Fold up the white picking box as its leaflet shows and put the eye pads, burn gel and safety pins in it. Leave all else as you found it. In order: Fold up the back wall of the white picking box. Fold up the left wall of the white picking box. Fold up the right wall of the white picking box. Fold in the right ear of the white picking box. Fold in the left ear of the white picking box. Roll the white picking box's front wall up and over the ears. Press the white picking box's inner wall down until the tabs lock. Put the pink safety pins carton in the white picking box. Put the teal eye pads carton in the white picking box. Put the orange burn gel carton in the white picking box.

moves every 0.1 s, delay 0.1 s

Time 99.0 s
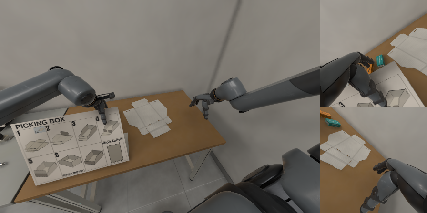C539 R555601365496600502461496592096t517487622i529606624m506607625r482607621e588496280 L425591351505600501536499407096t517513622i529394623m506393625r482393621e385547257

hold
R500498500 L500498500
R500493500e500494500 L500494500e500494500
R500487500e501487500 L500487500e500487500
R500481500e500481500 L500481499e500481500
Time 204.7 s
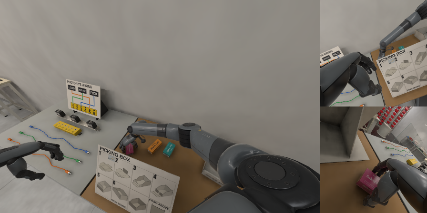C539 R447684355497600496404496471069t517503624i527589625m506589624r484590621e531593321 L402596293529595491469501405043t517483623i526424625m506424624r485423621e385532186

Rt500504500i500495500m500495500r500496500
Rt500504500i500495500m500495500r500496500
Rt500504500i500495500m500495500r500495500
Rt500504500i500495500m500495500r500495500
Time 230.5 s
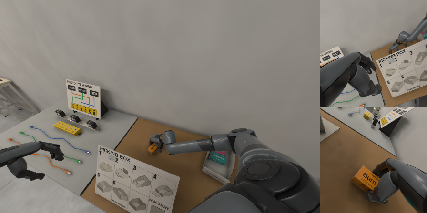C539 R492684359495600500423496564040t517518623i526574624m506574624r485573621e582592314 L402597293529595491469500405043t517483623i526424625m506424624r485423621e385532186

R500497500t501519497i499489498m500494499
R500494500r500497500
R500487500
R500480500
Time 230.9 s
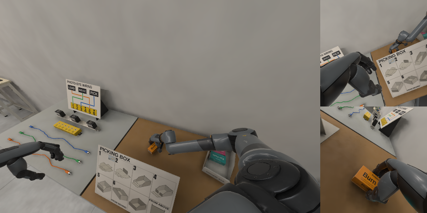C539 R492680358495600501424496564039t517517624i526574624m506573625r485572621e583591314 L402597293529595491469500405043t517483623i526424625m506424624r485423621e385532186

R500472499
R501469499e509478508
R501480500
R500493500
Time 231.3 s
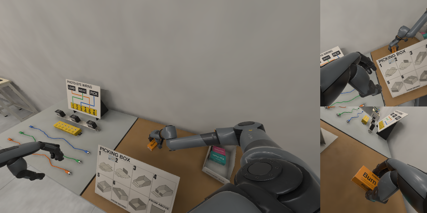C539 R492670358495600501424496564039t517517624i526574624m506573625r485572621e586583317 L402596293529595491469500405043t517483623i526424625m506424624r485423621e385532186

hold
hold
R520493495500508500500
R540486489500515500500
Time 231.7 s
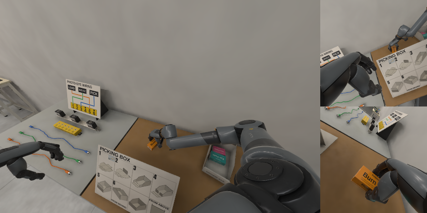C539 R496669357495600501427496568039t517517624i526574624m506573625r485572621e590582314 L402597293529595491469500405043t517483623i526424625m506424624r485423621e385532185

R548483487500518500500
R548482488500518500500
R547482489500518500500
R546483490500519500500
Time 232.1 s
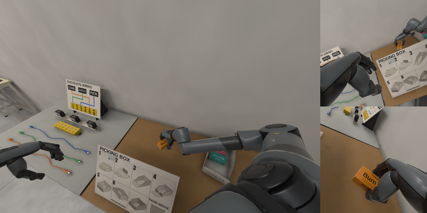C539 R518660352495600502451496587039t517517624i526574624m506573625r485572621e604574304 L402596293529595491469501405043t517483623i526424625m506424624r485423621e385532186

R546485488500519500500
R547488485500518499500e519461482
R547491483499519499500
R546494483499520500500
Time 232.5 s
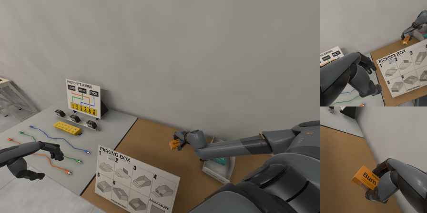C539 R538656345496600503478496598039t517517624i526574624m506573625r485572621e613558295 L402597293529595491469500405043t517483623i526424625m506424624r485423621e385532186

R546496482500520500500
R545497481500521499500
R545499479500521500500
R547500477500521500500
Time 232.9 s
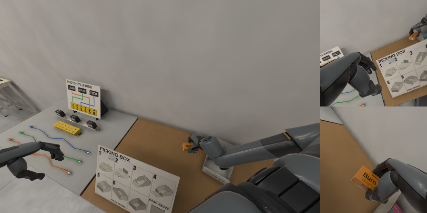C539 R555655338497600505506496600039t517517624i526574624m506573625r485572621e614542291 L402597293529595491469500405043t517483623i526424625m506424624r485423621e385532186

R547501475499521500500
R546502475499521500500
R545502477500521499500
R544502481500520499500
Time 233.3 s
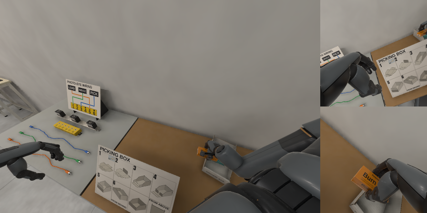C539 R575655328499600505537496593039t517517624i526574624m506573625r485572621e610530292 L402597293529595491469500405043t517483623i526424625m506424624r485423621e385532186

R540506483499518500500t500519496r500496499
R535510485499516500500
R520508491500509499500
R507503497
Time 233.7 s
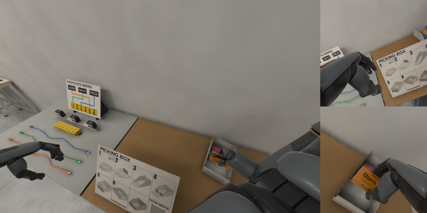C539 R588658322500600505556496583039t517517623i526573624m506573625r485572621e609528292 L402597293529595491469501405043t517483623i526424625m506424624r485423621e385532186

hold
hold
hold
hold
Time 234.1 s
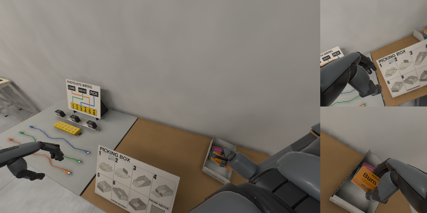C539 R589658322501600505556496583039t517517623i526573624m506573625r485572621e610528292 L402597293529595491469501405043t517483623i526424625m506424624r485423621e385532186

hold
R499500500
hold
hold
hold
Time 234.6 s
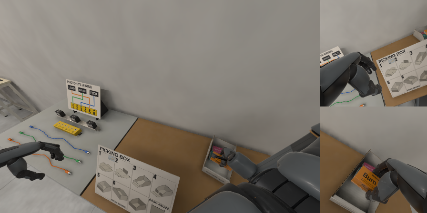C539 R588658322500600505556496583039t517517623i526573624m506573625r485572621e610529292 L402597293528595491469500405043t517483623i526424625m506424624r485423621e385532186

R499515498500494500500
R498531496500489500500
R499536496500492501500
R501534499t502519497m500495499
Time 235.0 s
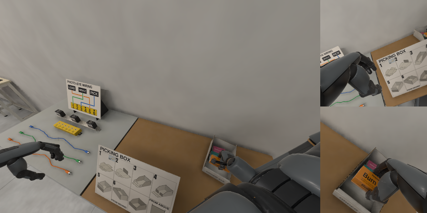C539 R588671321499600505547496588039t517517624i526573624m506573625r485572621e615541288 L402596293529595491469501405043t517483623i526424625m506424624r485423621e385532186

R501531500
R500527500
R500520501
R501514502t501514497i500493499m500496499r500497499
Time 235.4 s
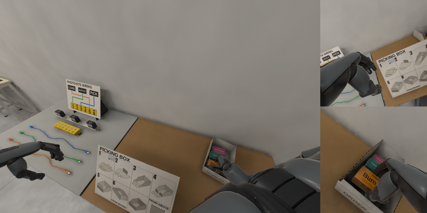C539 R588682321499600505547496588039t517517624i526573624m506573625r485572621e618555284 L402597293529595491469501405043t517483623i526424625m506424624r485423621e385532186

R501507502t500505500i500498500m500499500r500499500
R500502501t500499500i500501500m500501500r500501500
Rt500499500i500501500m500502500r500502500
Rt500499500i500502500m500502500r500502500
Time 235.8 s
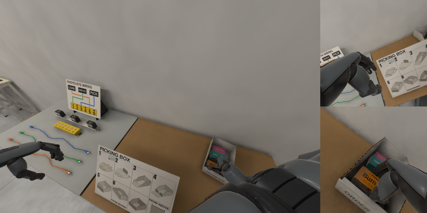C539 R588683321499600505547496588043t517515624i526575625m506574625r485573621e618557284 L402597293528595491469501405043t517483623i526424625m506424624r485423621e385532186

Rt500498500i500502500m500503500r500503500
Rt500496500i500505500m500506500r499506500
Ri500504500m500507500r499506500
hold
